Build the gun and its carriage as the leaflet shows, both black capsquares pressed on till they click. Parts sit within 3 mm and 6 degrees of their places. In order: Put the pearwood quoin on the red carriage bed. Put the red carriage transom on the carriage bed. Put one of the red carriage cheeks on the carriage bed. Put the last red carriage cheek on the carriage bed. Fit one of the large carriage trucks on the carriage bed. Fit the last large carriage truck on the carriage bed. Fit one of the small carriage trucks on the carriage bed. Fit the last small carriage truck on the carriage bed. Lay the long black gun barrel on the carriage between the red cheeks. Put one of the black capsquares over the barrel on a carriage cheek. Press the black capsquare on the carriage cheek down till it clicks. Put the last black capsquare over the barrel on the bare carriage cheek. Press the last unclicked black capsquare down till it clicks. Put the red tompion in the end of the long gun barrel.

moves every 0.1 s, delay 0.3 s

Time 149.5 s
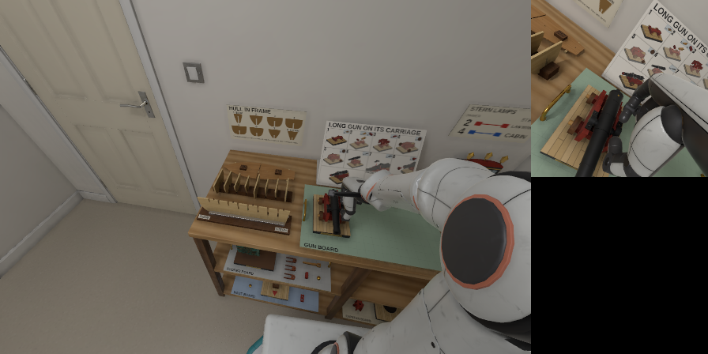C545 R571662370498600501519500598017t526539655i524592656m509564589r485561580l469559572e544532261

hold
R500501500t500506498i501495498
R500502500t500504499i500497499m500499501
R500502500t500503499m500499503r500500502l501499502
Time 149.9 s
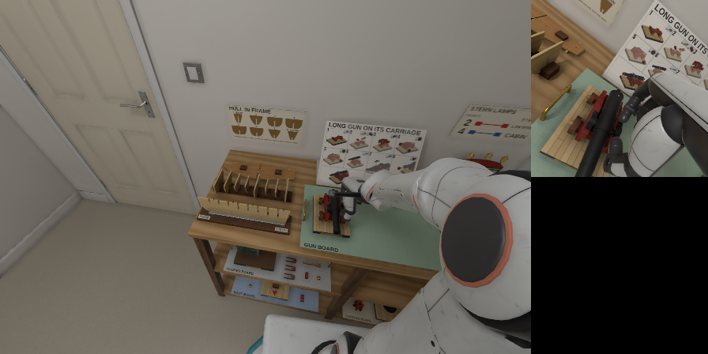C545 R571663370499600500518500598017t525539655i524592656m509564589r485561580l469559572e544532261

Rm500499504r500499503l501499503
R500501499m500499504r500499503l501499503
R500501499r500499502l501499502
R500501500
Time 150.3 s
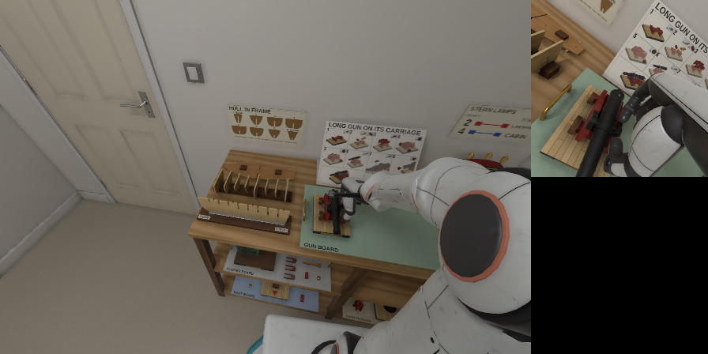C545 R571664370498600500518500598017t524539655i524592657m509563591r485560581l469559573e544532262

R501501500
R500502499
hold
R500500500
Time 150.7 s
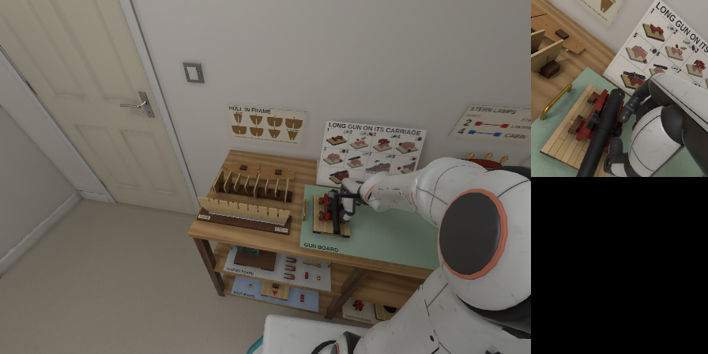C545 R571664370498600501518500598016t524539655i524592657m509562594r486559584l469558576e544533262

hold
hold
hold
hold
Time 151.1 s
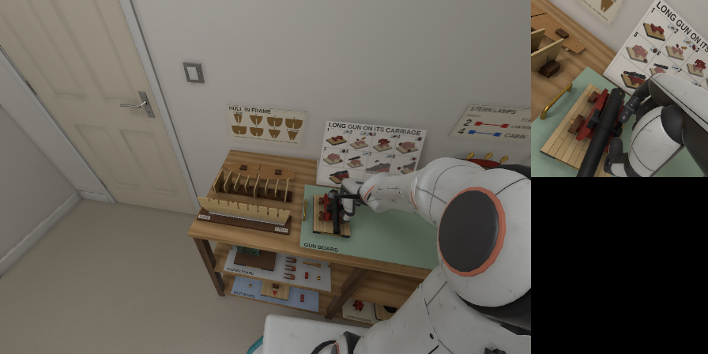C545 R571665370498600501518500598016t524539655i524592657m509562594r486559584l469558576e545533263

hold
R501500499
hold
hold
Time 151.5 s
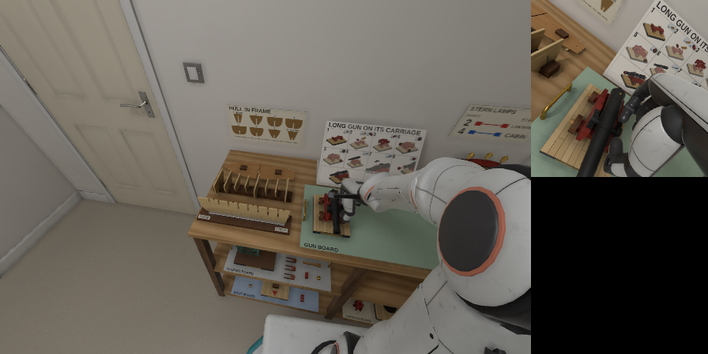C545 R571665370498600501518500598016t524539655i524592657m509562594r486559584l469558576e545533263

hold
hold
Rt500502499i500499499
Rt500501500i500499500
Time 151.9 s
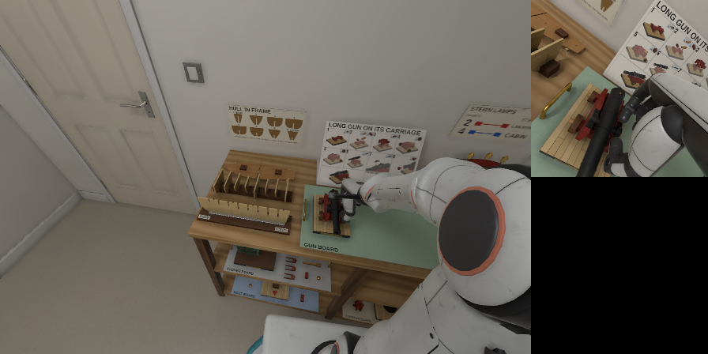C545 R571665370498600501518500598016t524539655i524592657m509562594r486559584l469558576e545533263

Rt500499500i500501500
Rt500498500i500502500
Rt500497500i500503500
Rt499496500i499506500m500499505r500498504l501498503
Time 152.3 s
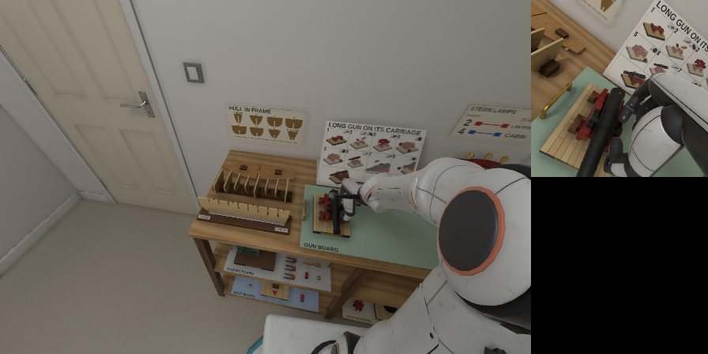C545 R571665370498600501518500598016t524539655i524592657m509562594r486559584l469558576e545533263

Rm500499508r501497505l501498506
Rm500500508r500497505
Rm500500506r500500503l500500504
Rr500500503
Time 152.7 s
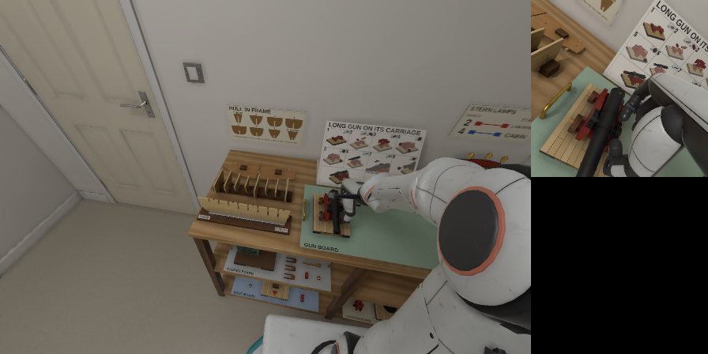C545 R571665370498600501518500598022t524535655i524597657m509562597r486558586l470556578e545533263

R500496498m500500502l500500502
R499490494r500500502
R498489488r500501502
R497494481
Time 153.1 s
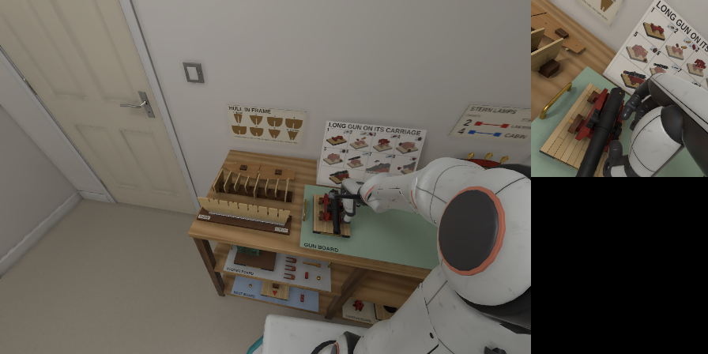C545 R571665370498600500518500598024t523534655i524599657m509561605r486556591l469556583e545533263

R497501482
R499506489
R500507495
R500504498499500500500
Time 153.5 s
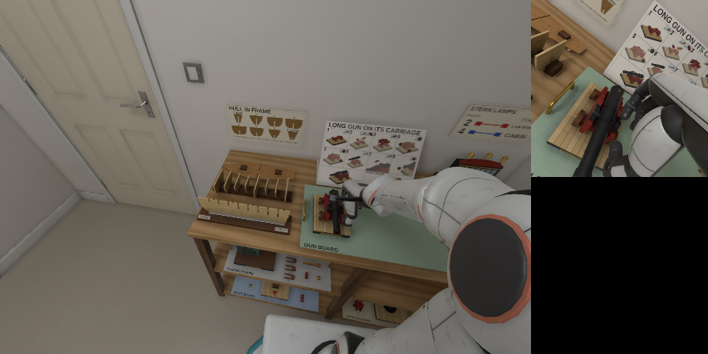C545 R570662364499600501518499598024t523534655i523599657m509562605r486557593l469555584e542532256

hold
hold
hold
hold
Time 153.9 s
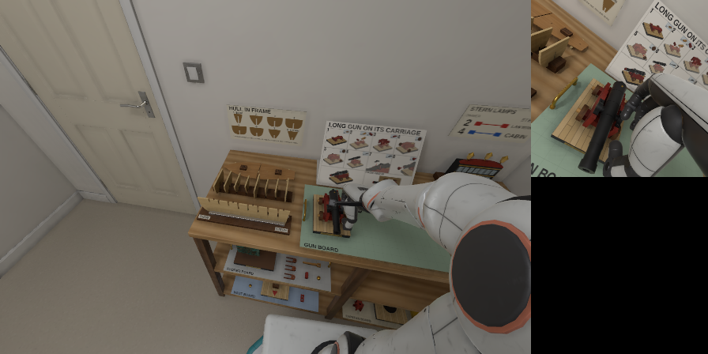C545 R570663363499600501518500598024t523534655i524599656m509562605r486557593l469555584e542532255

hold
R501502499
R502502499
R503502498
